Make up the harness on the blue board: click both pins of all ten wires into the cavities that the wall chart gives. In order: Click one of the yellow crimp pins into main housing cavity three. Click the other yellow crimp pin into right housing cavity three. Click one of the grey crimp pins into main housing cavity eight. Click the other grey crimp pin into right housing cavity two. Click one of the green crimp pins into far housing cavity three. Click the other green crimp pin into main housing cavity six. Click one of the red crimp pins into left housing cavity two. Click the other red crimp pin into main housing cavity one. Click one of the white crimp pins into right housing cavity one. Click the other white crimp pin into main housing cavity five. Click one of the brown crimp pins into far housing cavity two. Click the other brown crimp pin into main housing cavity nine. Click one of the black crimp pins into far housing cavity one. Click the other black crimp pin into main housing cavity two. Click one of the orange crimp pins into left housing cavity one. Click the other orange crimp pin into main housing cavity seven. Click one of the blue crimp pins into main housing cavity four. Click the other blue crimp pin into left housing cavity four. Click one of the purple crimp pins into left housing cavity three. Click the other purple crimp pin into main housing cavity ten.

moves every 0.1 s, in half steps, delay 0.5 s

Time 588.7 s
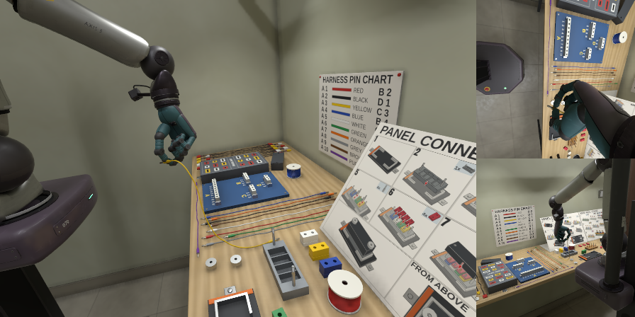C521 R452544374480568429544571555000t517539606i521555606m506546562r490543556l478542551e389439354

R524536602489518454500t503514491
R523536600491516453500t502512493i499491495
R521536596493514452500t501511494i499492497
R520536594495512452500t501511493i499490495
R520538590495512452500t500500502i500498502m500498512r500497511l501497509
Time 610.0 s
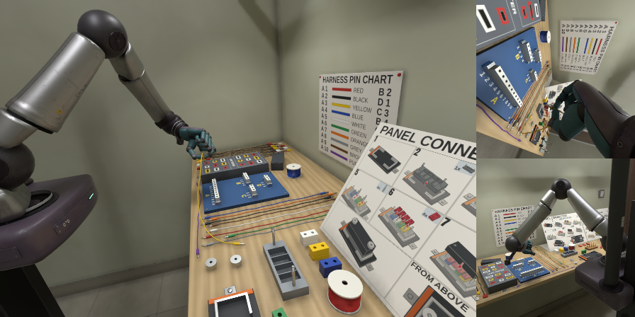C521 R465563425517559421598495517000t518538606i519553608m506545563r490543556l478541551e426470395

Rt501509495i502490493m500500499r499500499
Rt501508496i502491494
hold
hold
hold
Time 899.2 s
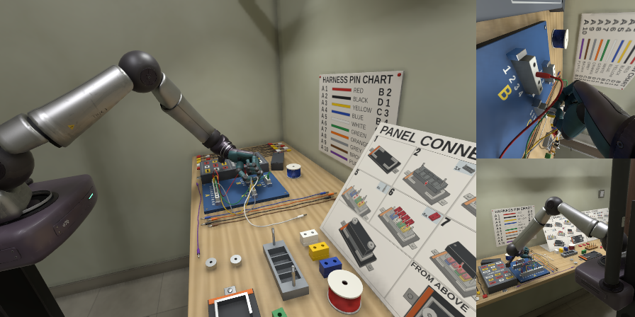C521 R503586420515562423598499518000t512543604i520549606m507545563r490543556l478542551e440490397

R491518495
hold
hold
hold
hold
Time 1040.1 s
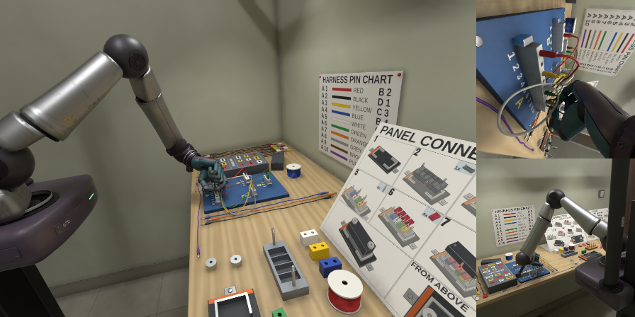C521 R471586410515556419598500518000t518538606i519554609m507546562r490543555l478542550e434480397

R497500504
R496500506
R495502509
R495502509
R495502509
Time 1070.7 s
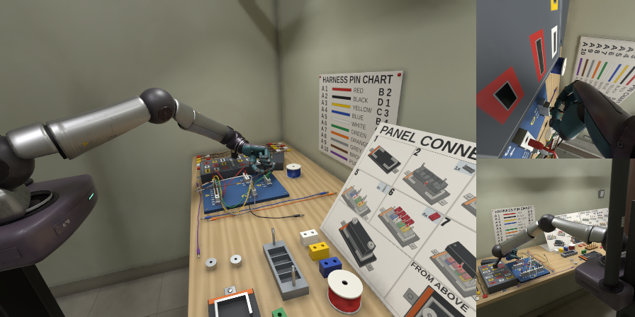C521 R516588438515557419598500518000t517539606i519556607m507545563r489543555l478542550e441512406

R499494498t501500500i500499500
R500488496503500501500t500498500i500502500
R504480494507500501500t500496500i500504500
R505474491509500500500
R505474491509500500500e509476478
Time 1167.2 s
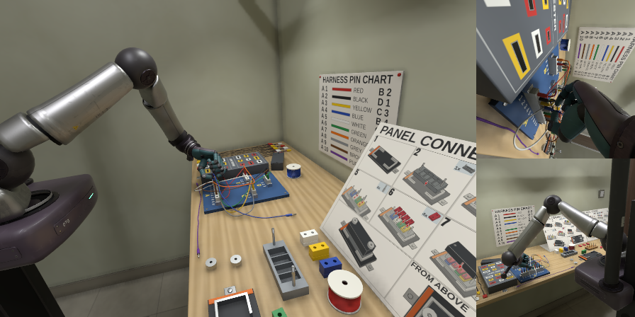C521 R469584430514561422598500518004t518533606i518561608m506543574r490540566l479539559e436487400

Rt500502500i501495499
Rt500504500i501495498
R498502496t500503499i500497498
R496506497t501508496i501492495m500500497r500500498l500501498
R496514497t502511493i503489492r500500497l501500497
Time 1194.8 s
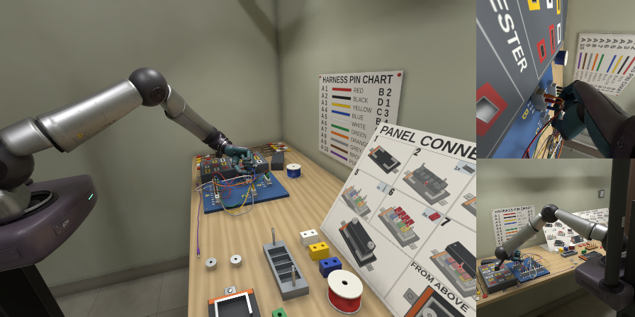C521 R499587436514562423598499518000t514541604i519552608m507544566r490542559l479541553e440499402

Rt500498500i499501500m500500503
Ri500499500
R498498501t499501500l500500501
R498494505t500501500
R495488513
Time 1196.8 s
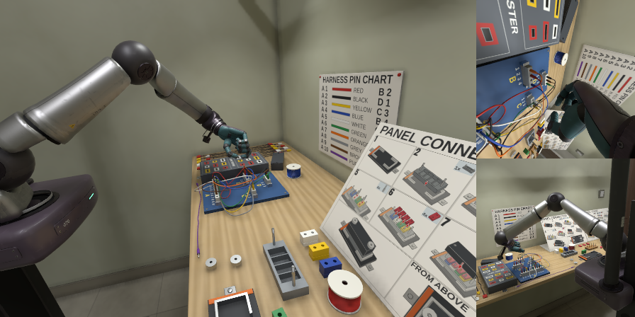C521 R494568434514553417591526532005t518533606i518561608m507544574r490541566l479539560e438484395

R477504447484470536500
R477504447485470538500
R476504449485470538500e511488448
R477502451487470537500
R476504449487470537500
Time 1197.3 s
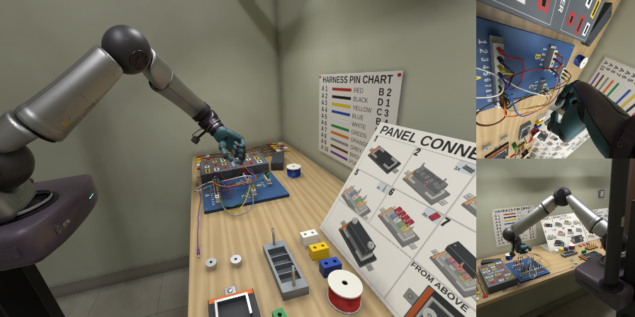C521 R489567422519544412570556544005t518533606i518561608m507544574r490541566l479539560e440478384

R478504449487468537500
R476504449489468536500
R477504451489468536500
R477502451491468537500
R479504450491468537500e507498446
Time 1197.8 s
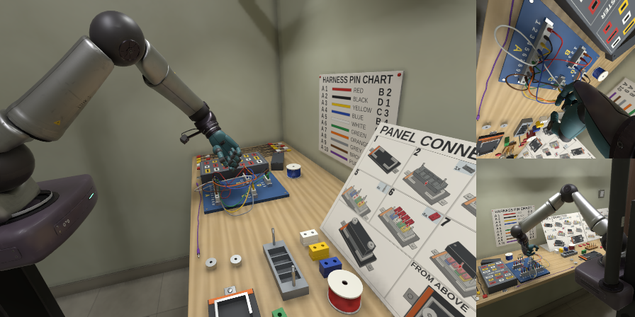C521 R485568412527541413542577549005t518533606i518561608m507544574r490541566l479539560e442475374

R479502450493468537500
R477504451493468537500
R477502451494466538500
R477502451496466537500
R479502450496466537500
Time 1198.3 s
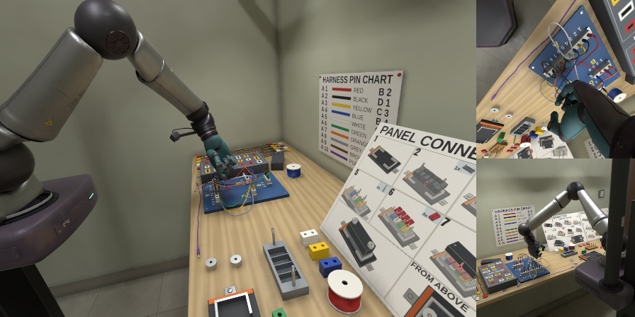C521 R481569402537542417508588548005t518533606i518561608m507544574r490541566l479539560e443472364

R479502450497468537500
R477504451498468538500e505510445
R478504453500468538500e504514443
R478504453500466538500e504516443
R478504453502468537500
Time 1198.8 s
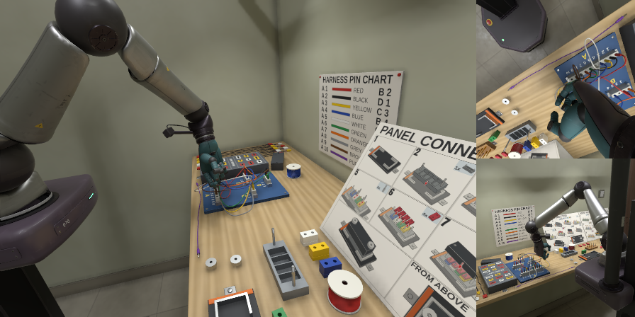C521 R477571393544549425473587541005t518533606i518561608m507544574r490541566l479539560e443472353

R478506453503468539500
R480510454505468538500
R481514456505468539500
R480518458505468539500
R481522460507468539500
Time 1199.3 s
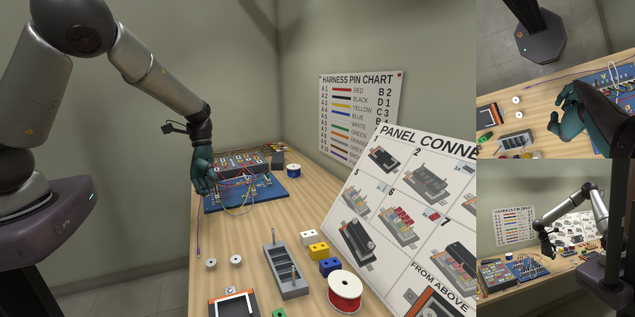C521 R473572384546561435442576530005t518533606i518561608m507544574r490541566l479539560e444473342

R482524462509468538500
R483528464509470538500
R485530467512470539500e515548462
R487532468512470539500e517552465
R489534472514470538500e518556467
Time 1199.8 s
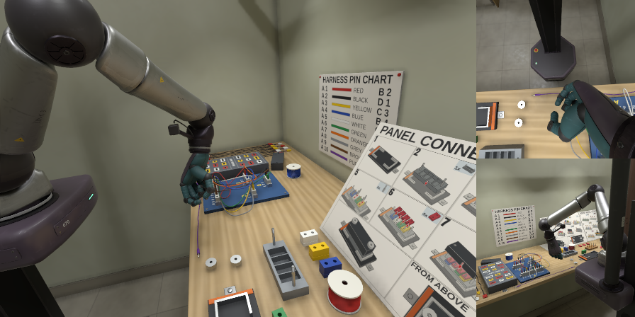C521 R469575375541575448418555516005t518533606i518561608m507544574r490541566l479539560e444477331

R487536473514472538500
R488536475514472540500
R487538473514474540500
R485544469515476537500
R487540473513482527500
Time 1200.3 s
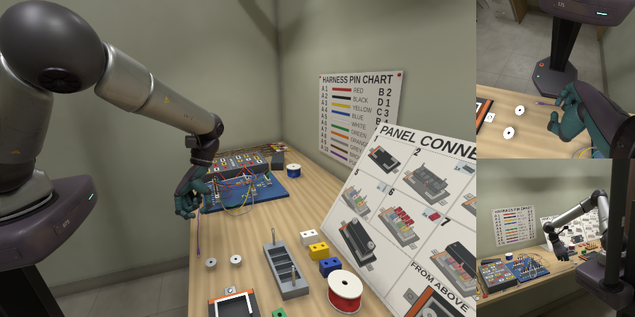C521 R465582369528588462405530499005t518533606i518561608m507544574r490541566l479539560e446485323

R491526482508490516500
hold
R496502497
hold
hold
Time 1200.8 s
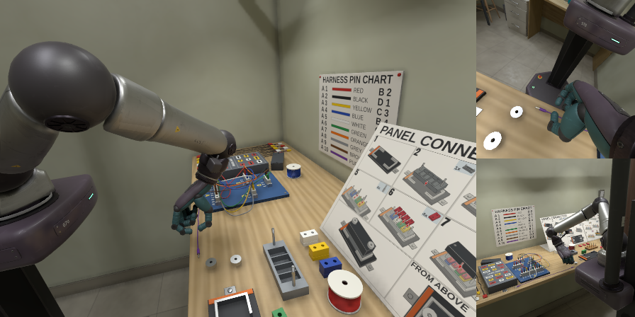C521 R462591364509597476402504482005t518533606i518561608m507544574r490541566l479539560e449496317

R500514487
R504530476
R504538476
R502538486e506530493
R500530496e506524499
R498524501e505518502
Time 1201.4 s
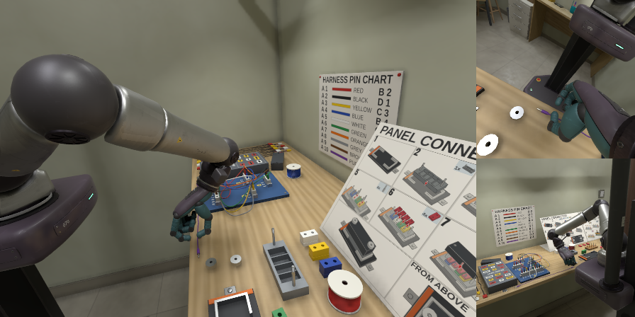C521 R461593362504597478402500479005t518533606i518561608m507544574r490541566l479539560e450500316

R498516501e504510503
R498512501e504508505
Re503508501
R499508498t499504501i500496501
hold
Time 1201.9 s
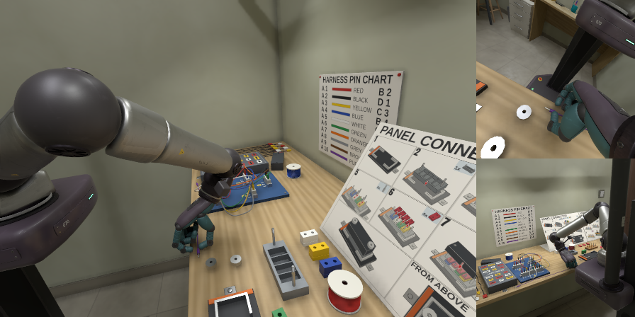C521 R462600359504597478402500479005t518533606i518561608m507544574r490541566l479539560e451504314

Ri500496501
R497510499i500496501
Ri501496500
Rt500497501i501496501
Ri501496501
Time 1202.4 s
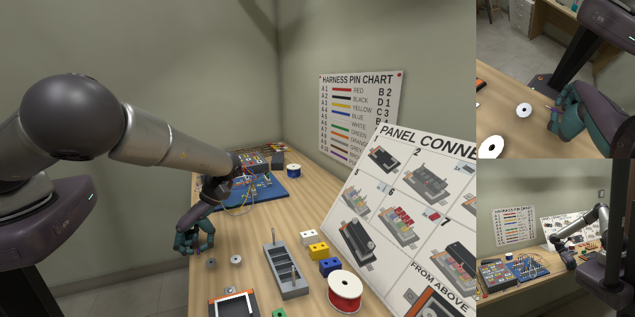C521 R462601359505597478402500479003t518534606i518560607m507544574r490541566l479539560e451505315

Rt500502499i500498499l500500499
Rt500510496i501493496m500500497r500500497l500500497
Rt501517492i502488492
Rt501515493m500500497
Rt501516492i502487492m500500497r500500497l501501498
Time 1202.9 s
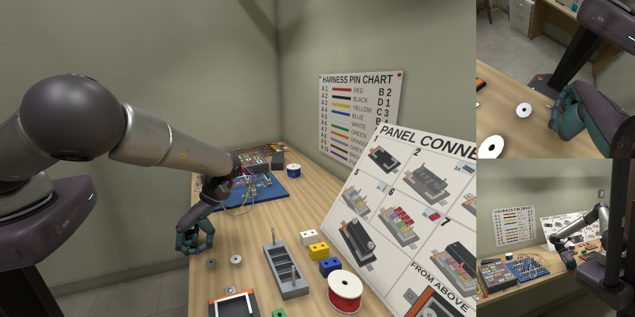C521 R462601359505597478402500479000t518536605i519555607m507544574r490541566l479539560e451505315

Ri503486492m500500497l501501498
Rt502516491i503486491m500500497r500500497l501501498
R497504499i503485491m500500497r500500497l500500498
R497496499
R497488499m500500497r499500497l500500498
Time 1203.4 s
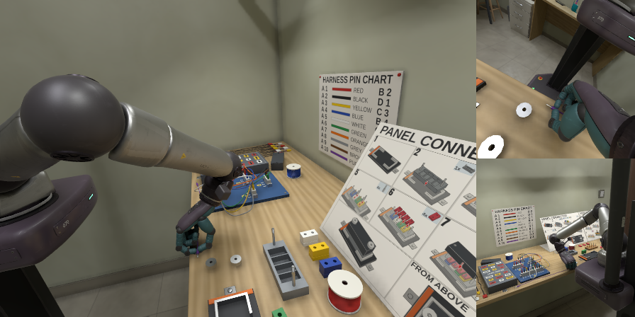C521 R462602359505597478402500479000t518537605i519554606m507544571r490541563l479539557e451505315

R499480498
R499472498t501513493i502489493m500500497r500501498l500501498
R497466499t500508495i501493495m500500497r500501498l500501498
R498468501t500507496i501494496m500501498
Rr500501499l500501499
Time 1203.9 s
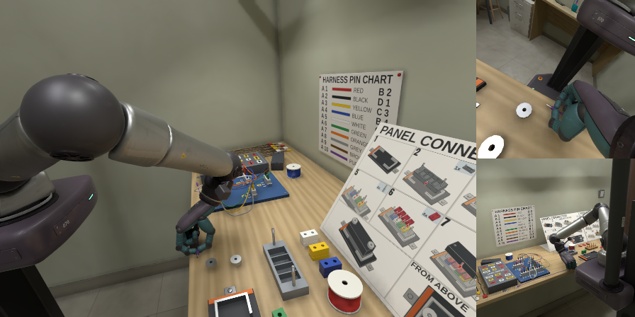C521 R462601359504597478402500479000t518537605i519553607m507544567r491541559l479540554e451505315

Rr500502499
hold
hold
R504468471497508493500
R510436447493516486500e457444461
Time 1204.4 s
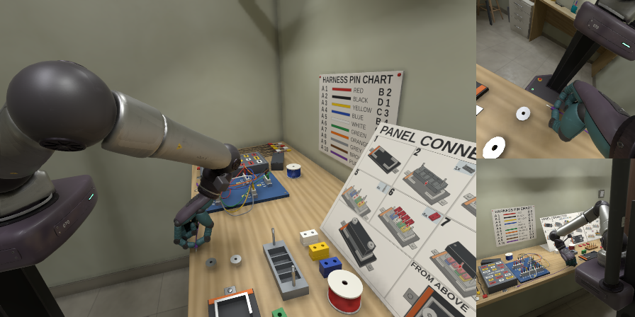C521 R462596359505597478402500479000t518537606i519554607m507545563r490541556l478541551e450501314

R514408427489524477500e437420450
R516398426488530475500e429416454
R517394428487534473500e423412464
R517390434487534473500t501508496i502493495e421412473
R518388436486534471500t501507497i501494496e421416482
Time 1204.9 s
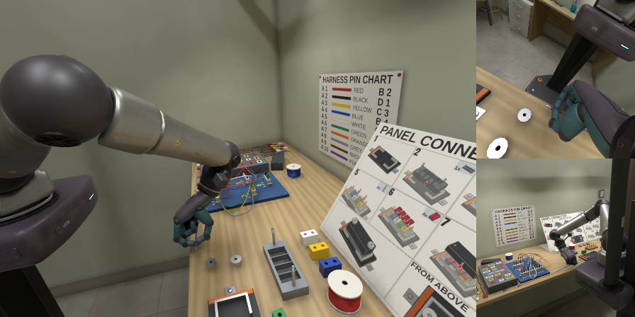C521 R463593357506597477402501481000t518537605i519554607m507545563r490543555l478542551e449500314

R519388438486534471500t501509496i501492495
R523390436486536471500t501507496
R525392437489536472500t501509495i502491494
R535394439489536472500i502492495
R547398445489536472500i502491494e456458510
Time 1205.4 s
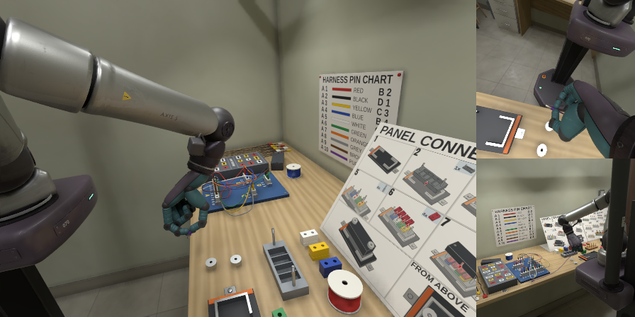C521 R467571342518593467402519502000t518537605i520554607m507545563r490543555l478542551e434482305

R571414458489536472500t501508496e488478517
R592432474489538472500t501509495e522498523
R609452497489538472500t501511494i501489493e550514531
R619466517490538469500t501513492i501487491e568524541
R618480539490536469500t502515491i502486490e577530550
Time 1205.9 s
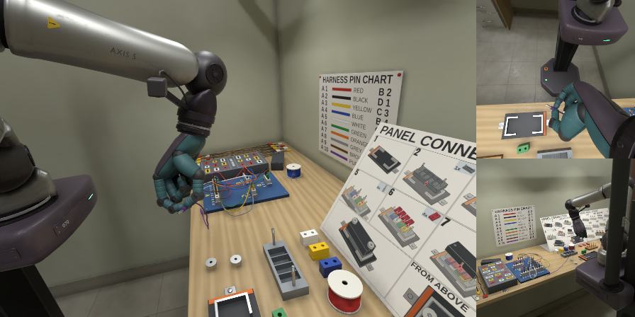C521 R473548328526585454411540524000t518538606i520554608m507545563r490543555l478542551e418467304

R617488555492536469500t502516490i503485489
R611494567492536469500i503485489
R610498574493538466500
R607500580493538466500
R603502586493538466500e572548587
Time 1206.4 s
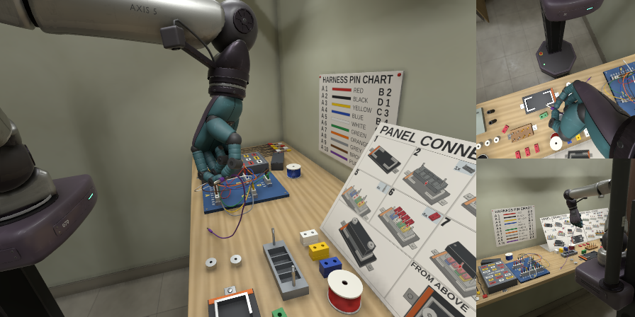C521 R491537325527577442428556541000t518537606i519554607m507545563r490543555l478542551e422466309

R597502591495538467500
R593502598494536465500
R586502601496536464500
R579504606496536464500
R568506611498536463500
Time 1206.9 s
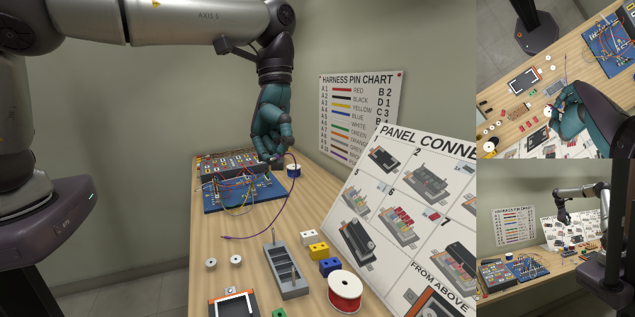C521 R517535339525566429458573554000t518538606i519554607m507545563r490543555l478542551e438473323

R553510617498536463500
R526514620498536463500
R497518621500534462500
R467522617500534462500e486480535
R446524610502532462500t502512493i503488492e480464518
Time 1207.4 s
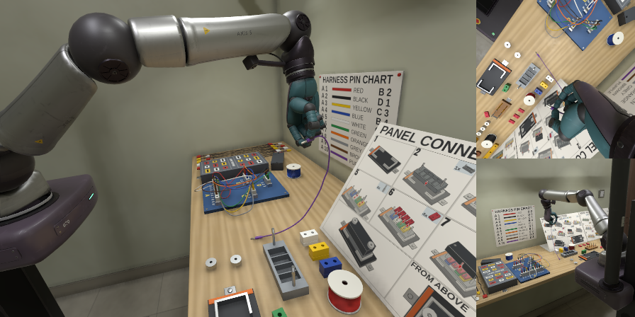C521 R536535359519559422493580559000t518538606i519554607m507545563r490543555l478542551e451484344

R434526604504532461500t501508496i501492495m500500499
R429526602504532461500
R428526600505532460500t501509495i502491494
R427528599505532460500t502511493i503489493
R427528599507532459500t502513492i503488492m500500501e477482555
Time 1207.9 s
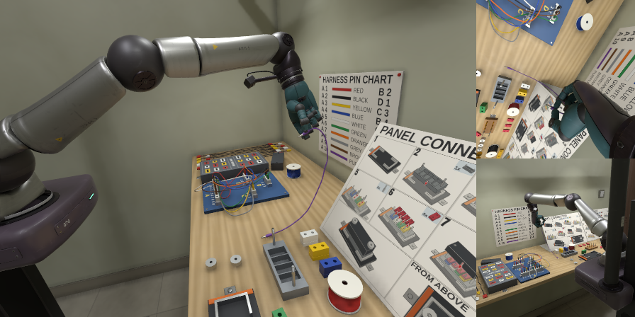C521 R539538381513555417525579556000t518538606i519554607m507545563r490543555l478542551e453488362

R427526599507530459500t502515491i503486490e478492561
R428526596507528459500t502517489i503485489
R427530592507528459500
R424536587508526456500i503485489
R421546580508526456500
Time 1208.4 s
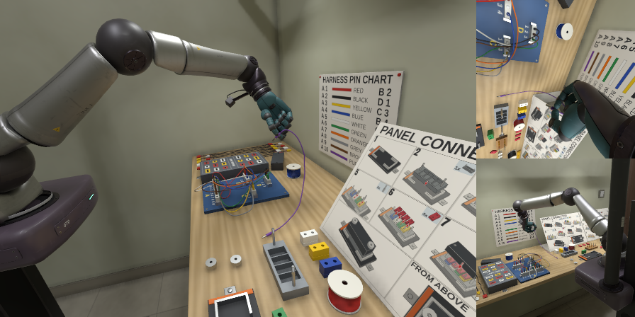C521 R525543402509553416558566548000t518537606i519554607m507545562r490543555l478542551e447480368

R421560566508524456500e478520570
R425574551510524455500e483530568
R439590535509522454500e489544565
R454602524510520455500
R470606512507514463500
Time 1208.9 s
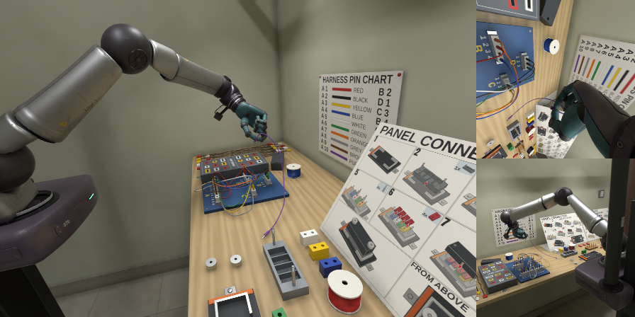C521 R508551424508555417585540535000t518538606i519554607m507545563r490543555l478542551e441479382

R483602506506510475500t502515491i503486490
R491580500t501510494i502490493m500500499
R496558500t501506496i501493496
R497530499501500497500
Rt501508496i502492496
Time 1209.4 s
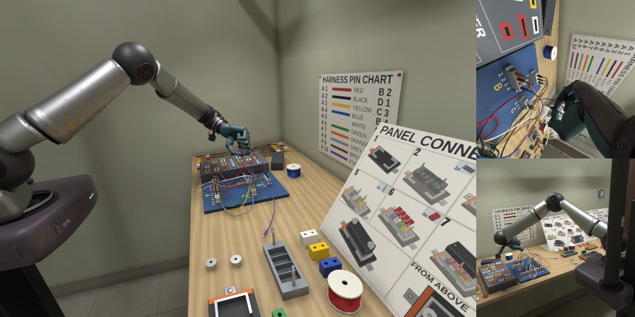C521 R496566433512557419597512522000t518538606i519554607m507545563r490543555l478542551e438485396

Rm500500501
hold
Rt500510495i500490494
Rt501513493i500488492
Rt501514492i500487491
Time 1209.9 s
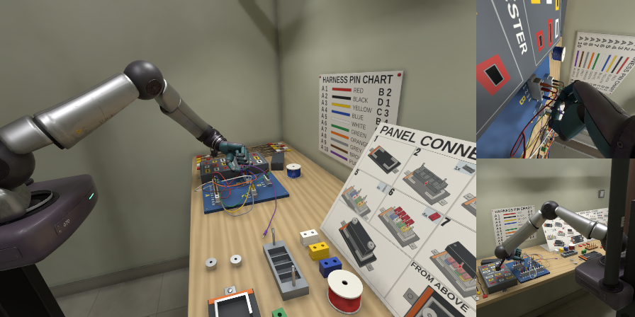C521 R494582435515557420598500518000t518537606i519554607m507545562r490543555l478542551e438494403

Rt502516490i502485490
Rt501512493i501489493m500500499
Rt501509495i501492495
hold
Rt501510495i501491495
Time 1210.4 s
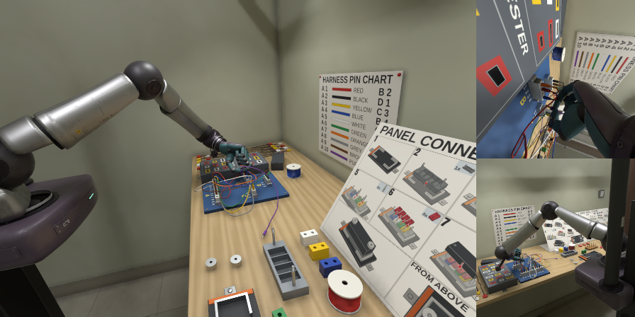C521 R494582435515558420598500518000t518537606i520553608m507545563r490543555l478542551e438495403

Rt501509495m500500501
hold
Rt501511494i500490494
Rt502513492i500488492
Rt502515491i501487491
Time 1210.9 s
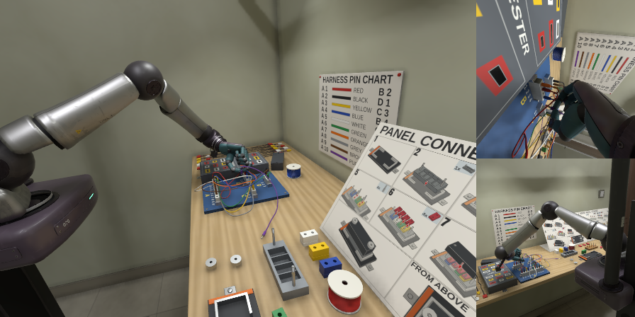C521 R494582435515558420598500519000t517537606i519553608m507545562r490543555l478542551e438495403

Rt501510495i502490494m500500499
R498498496i502491494
hold
Ri501490494
Rt501512493i501488492m500500501
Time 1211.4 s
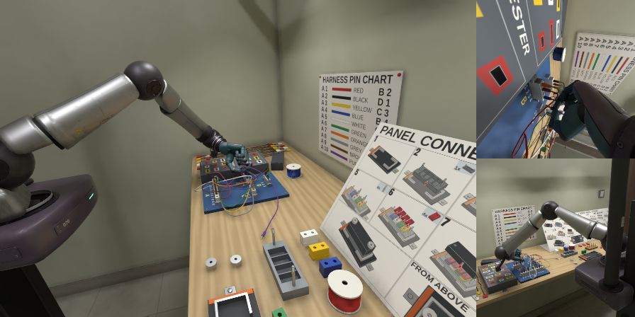C521 R494583435515558420598500519000t517537606i519553608m507545563r490543555l478542551e438495403

Rt502514492i502487491
Rt502510495i502491494
hold
hold
hold
